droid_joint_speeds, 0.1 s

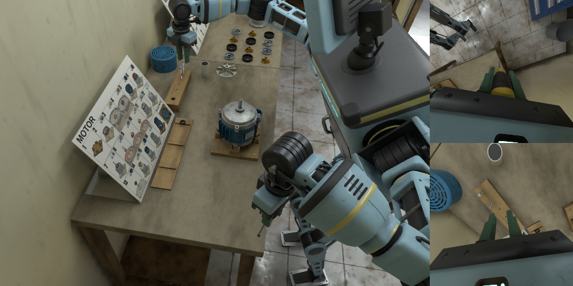R joints 129 53 -101 69 98 -93 -35, 580 -445 156, -1 1 -100, -77 64 1, 24. L joints 155 69 -106 117 112 -103 -2, 393 351 257, 0 0 -100, 77 64 0, 29. Torso joints 424. Base. Camera 559 726 927, -6 -67 -74, -100 9 1

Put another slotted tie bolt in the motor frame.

[-0.26, -0.13, 0.18, -0.43, -0.14, 0.00, -0.53, 0.78, -0.05, 0.01, -0.03, 0.02, -0.03, 0.04, -0.01, 1.00, 0.015, 0.000, 0.000, 0.00]
